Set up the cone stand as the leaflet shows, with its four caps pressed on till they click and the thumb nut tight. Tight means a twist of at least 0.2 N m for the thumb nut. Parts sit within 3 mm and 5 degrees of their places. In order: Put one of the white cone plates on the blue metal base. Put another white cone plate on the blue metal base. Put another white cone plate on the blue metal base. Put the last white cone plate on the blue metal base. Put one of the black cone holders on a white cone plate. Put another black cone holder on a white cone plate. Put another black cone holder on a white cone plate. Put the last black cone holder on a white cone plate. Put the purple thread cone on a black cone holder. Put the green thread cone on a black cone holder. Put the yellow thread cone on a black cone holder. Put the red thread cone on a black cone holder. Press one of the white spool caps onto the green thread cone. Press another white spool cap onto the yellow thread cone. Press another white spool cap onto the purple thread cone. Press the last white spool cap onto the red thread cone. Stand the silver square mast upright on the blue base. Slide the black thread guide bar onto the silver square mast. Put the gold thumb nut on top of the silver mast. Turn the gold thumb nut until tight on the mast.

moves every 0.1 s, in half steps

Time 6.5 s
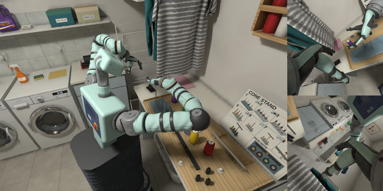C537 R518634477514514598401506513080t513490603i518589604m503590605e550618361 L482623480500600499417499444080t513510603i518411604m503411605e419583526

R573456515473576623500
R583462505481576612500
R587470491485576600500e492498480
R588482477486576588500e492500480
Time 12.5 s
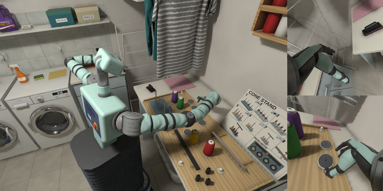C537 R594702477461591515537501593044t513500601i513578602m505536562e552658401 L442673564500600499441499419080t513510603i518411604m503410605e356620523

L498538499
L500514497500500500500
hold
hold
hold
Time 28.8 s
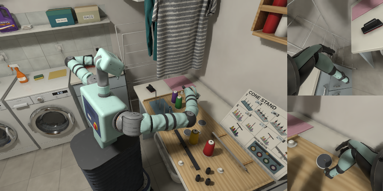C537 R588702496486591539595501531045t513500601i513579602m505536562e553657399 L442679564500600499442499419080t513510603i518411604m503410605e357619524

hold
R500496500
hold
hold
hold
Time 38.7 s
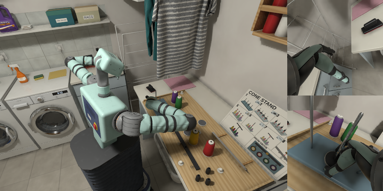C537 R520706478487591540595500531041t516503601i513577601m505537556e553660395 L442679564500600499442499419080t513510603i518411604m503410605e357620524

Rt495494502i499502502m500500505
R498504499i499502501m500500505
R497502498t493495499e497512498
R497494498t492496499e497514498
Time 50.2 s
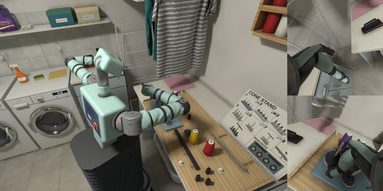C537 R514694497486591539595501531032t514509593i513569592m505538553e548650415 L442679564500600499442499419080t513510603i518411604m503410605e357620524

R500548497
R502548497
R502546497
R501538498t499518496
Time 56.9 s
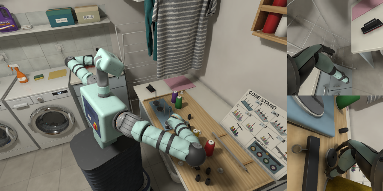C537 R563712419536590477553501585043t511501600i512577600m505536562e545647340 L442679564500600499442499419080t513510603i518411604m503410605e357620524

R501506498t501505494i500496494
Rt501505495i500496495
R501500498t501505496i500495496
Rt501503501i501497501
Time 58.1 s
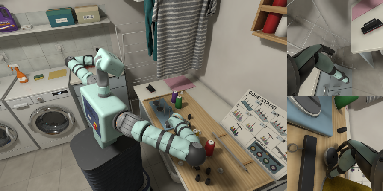C537 R564710419536590477553501585032t512508592i513569592m505536559e545645340 L442679564500600499442499419080t513510603i518411604m503410605e357620524

R495454504t501507500i501493499m500500499
R493446513
R493442517t501508499i501492498m500500498
R491444523
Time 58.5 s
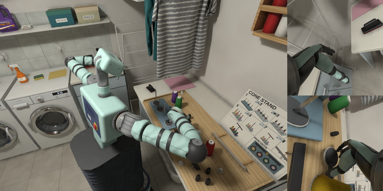C537 R563699422536590477553500585031t513509593i513569592m505536558e545640341 L442679564500600499442499419080t513510603i518411604m503410605e357620524

R489450529t500510498i501491498
R486456537
R483458542t500511498i501489498m500501499
R482462546e524496552
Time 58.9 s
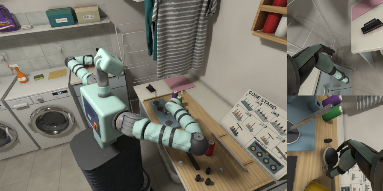C537 R561690429536590477553501585031t512509592i513569592m505536557e549640348 L442679564500600499442499419080t513510603i518411604m503410605e357620524

R481466548t501513498i502488497
R476466544
R473466542t501514497i502487496m500500499
R468466538
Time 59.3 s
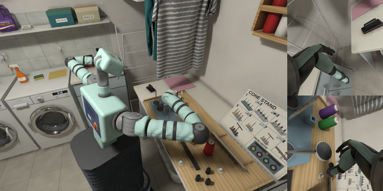C537 R555682440536590477553501585019t513517591i514560590m505537556e554638361 L442679564500600499442499419080t513510603i518411604m503410605e357620524

R462466536t502512496i502490497m500500498
R458466531t501509496i501492498
R456466527t500494501i499500503m500499508
R455468525t500495502i499500504
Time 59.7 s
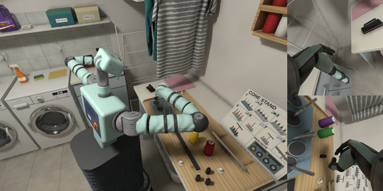C537 R547675448536590477553501585004t514527588i515551588m505537556e556634373 L442679564500600499442499419080t513510603i518411604m503410605e357620524

R453470521t501497503i500499504m500500507
R450470518
R447472519t500504500i500495500
R446484518t500505500i500495500
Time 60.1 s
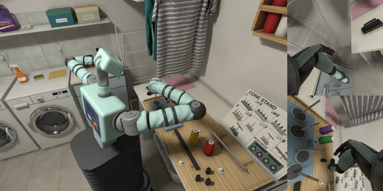C537 R536669453536590477553500585006t515524591i515550592m505537562e555626385 L442679564500600499442499419080t513510603i518411604m503410605e357620524

R447498516i501495500
R463516510t500503500i501495500
R483528503t500502500i501495500
R495520497t500503500
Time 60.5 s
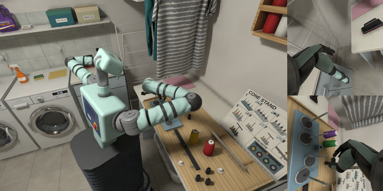C537 R528672456536590477553501585000t515529591i516544592m505537562e553623394 L442679564500600498442499419080t513510603i518411604m503410605e357620524

R498506496t500504500i500498499
Rt500505500
Rt500505500
Rt500505500
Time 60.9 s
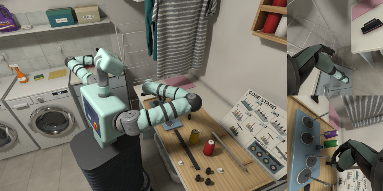C537 R527673456536590477553501585000t515533591i516543592m505537563e553624394 L442679564500600499442499419080t513510603i518411604m503410605e357620524

Rt501504498i501496498m500500499
R501498496t501509494i502490494m500500497
R502498494t502514490i503485490
Ri503486490m500500497
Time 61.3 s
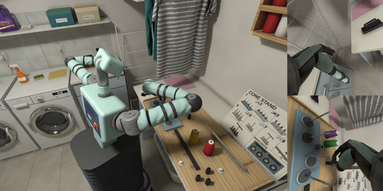C537 R528673456536590477553501585000t514534591i516542591m505537560e553624394 L442679564500600499442499419080t513510603i518411604m503410605e357620524

Rt503514490m500500497
Rt503515490
Rm500500497
R501490498t502512493i502490493m500500499
R504478501500498503500t500496505i499505505m500500502
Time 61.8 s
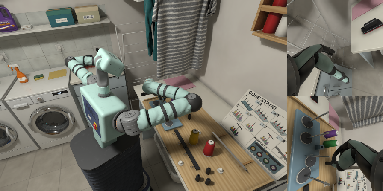C537 R528672456536591477553501585000t514535591i516542592m505537557e553624394 L442679564500600499442499419080t513510603i518411604m503410605e357620524

R508480503501492506500t498474511i497528511m500499504e507520483
R510500503500486510500t498468509i497536509e513546475
R513514502500482514500t499472505m500500504
R512516504500480514500t500484501i499514500
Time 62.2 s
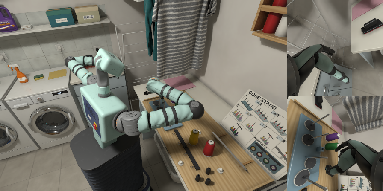C537 R530673457530593480543506590039t513504601i513576602m505536561e555631389 L442679564500600499442499419080t513510603i518411604m503410605e357620524

R509514504500480514500t500493500
R508514503500480517500
R506514502500480517500
R506514499500482514500t499500500
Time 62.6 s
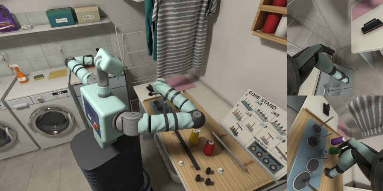C537 R532676458521596483527511596045t513500601i512578602m505536563e557640382 L442679564500600499442499419080t513510603i518411604m503410605e357620524

R506512499500482514500t500499500
R506512502501480516500t501500500
R506512499500480517500t501500500
R507512497498482516500
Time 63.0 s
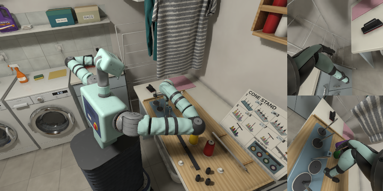C537 R533679459512598485513513598045t513500601i512578602m505536563e556647378 L442679564500600499442499419080t513510603i518411604m503410605e357620524

R508512499498480516500
R508514499499476519500
R510516497500476520500
R511518495500474520500
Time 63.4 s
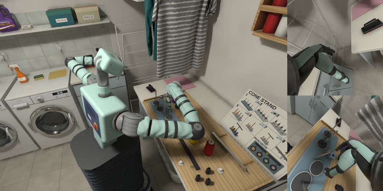C537 R535683459499599486491514599044t513500601i512578602m505536563e556653375 L442679564500600499442499419080t513510603i518411604m503410605e357620524

R511518495499472522500
R511518495498474523500
R509518494499474522500
R507516493499472522500
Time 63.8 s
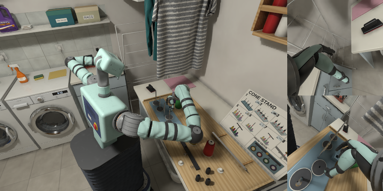C537 R537688458485597483468512594044t513500601i512578602m505536563e554659375 L442679564500600499442499419080t513510603i518411604m503410605e357620524

R509518491498472520500
R510522490498474520500
R513524489499474522500
R510524490499474522500
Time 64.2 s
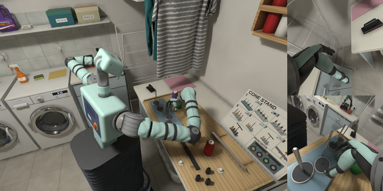C537 R540693456473594478448505585044t513500601i512578602m505537563e554663378 L442679564500600499442499419080t513510603i518411604m503410605e357620524

R510522490499478519500
R509516491500484514500
R505510493500490507500
hold
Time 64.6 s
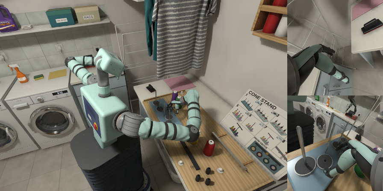C537 R541697454467591474438500579044t513500601i512578602m505537563e553666381 L442679564500600499442499419080t513510603i518411604m503410605e357620524

hold
R500496497500500500500
hold
R498498499
hold
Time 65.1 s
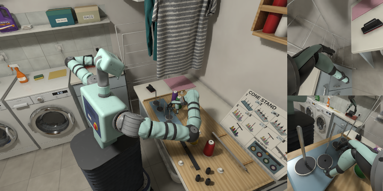C537 R541697454467591474438500579044t513500601i512578602m505536563e553666381 L442679564500600499442499419080t513510603i518411604m503410605e357620524

hold
hold
hold
R493510493
R488524489
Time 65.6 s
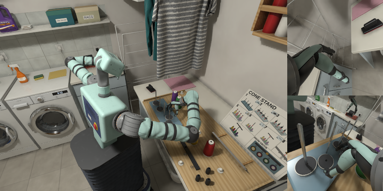C537 R540699454467591474438500579044t513500601i512578602m505537563e553667381 L442679564500600499442499419080t513510603i518411604m503410605e357620524

R488532489
R488534489
R490526490
R491518491
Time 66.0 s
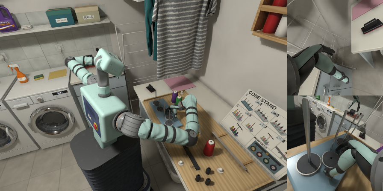C537 R538706452467591474438500579044t513500601i512578602m505537563e551671379 L442679564500600499442499419080t513510603i518411604m503410605e357620524

R493508495
R497500498t499500500
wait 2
R498504496500500500500t499504495i500495494
R496508495t499505494
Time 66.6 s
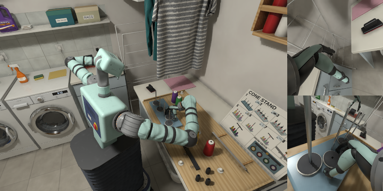C537 R538706452468591474438501579044t514500600i513577601m505536563e551672378 L442679564500600499442499419080t513510603i518411604m503410605e357620524

R493508495t499506494i500495494
R495504497t498506495i500496494
Rt499505495i500495495
Rt499503498i500499500
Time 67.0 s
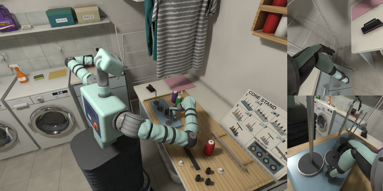C537 R537708451468591474438501579035t513506594i513572593m505537563e550673378 L442679564500600499442499419080t513510603i518411604m503410605e357620524

Rt500506502i501493502m500500499
Rt500502503i501495502m500500498
Rt500504500i501494498m500500497
R500496497
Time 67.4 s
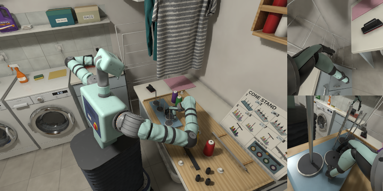C537 R537708451467591474438501579033t513507594i513570594m505537561e550672378 L442679564500600499442499419080t513510603i518411604m503410605e357620524

R500490497
R498482499t500504499m500500499
R498472499
R498462499t500506499i500495499m500500499e504488505
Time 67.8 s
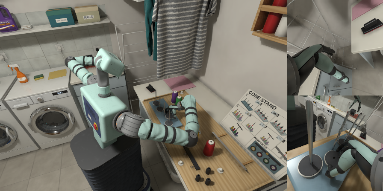C537 R537704451468591474438501579032t514508593i513569593m505537559e551671378 L442679564500600499442499419080t513510603i518411604m503410605e357620524

R498454499
R498446496t500508499i500493498m500500499
R498442496
R499440494t500509499i501492498m500500498
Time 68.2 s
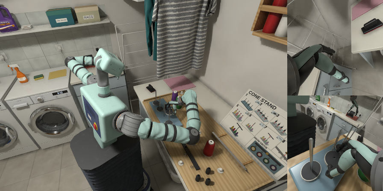C537 R537695451468591474438501579032t513508593i513569592m505537558e553665378 L442679564500600499442499419080t513510603i518411604m503410605e357620524

R499438494
R501438496t500511498i501490497
R500440497
R498440499
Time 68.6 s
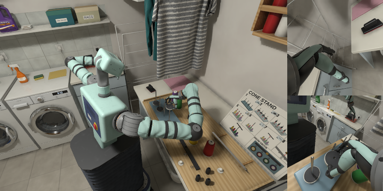C537 R537680451468591474438501579032t513508593i513569592m505537557e555657378 L442679564500600499442499419080t513510603i518411604m503410605e357620524

R496438499500498500500t501513498i502488497m500501499
R494438501500496500500
R492442501499494502500t501514497i502487496m500500498
R482454504499492502500
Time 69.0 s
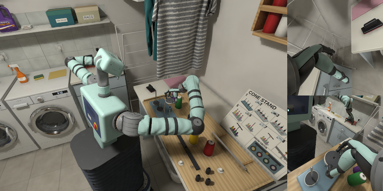C537 R536668451468591473437501577032t514508593i513569592m505537556e556649380 L442679564500600499442499419080t513510603i518411604m503410605e357620524

R473470510500490500500t501516497i502486496m500500499
R469504512502492501500
R467534511502494501500t500517496i502484495m500501499
R477542505500496500500
